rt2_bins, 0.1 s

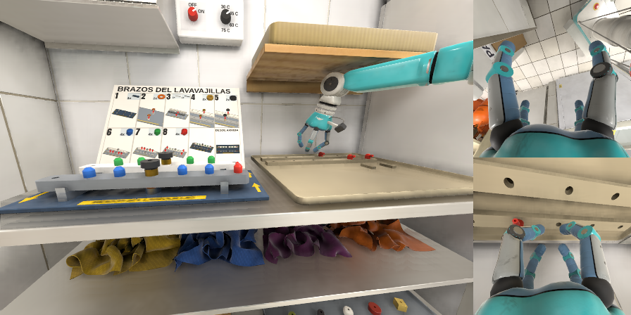R 488 -608 55, 34 -1 -94, 85 44 30, 35, tips 0 -25 123, 25 0 123, 0 24 123, -24 0 123. L 295 341 126, 0 0 -100, 0 -100 0, 126, tips 0 73 123, 73 0 123, 0 -73 123, -73 0 123. Base. Head -34 12. Camera 154 -53 134, 81 -55 -20, -56 -83 0

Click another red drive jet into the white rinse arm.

0 123 117 128 131 146 120 183 128 128 128 128 128 128 128 128 128 128 128 128 128 128 128 128 128 128 0 128 128 128 128 128 128 128 128 128 128 128 128 128 128 128 128 128
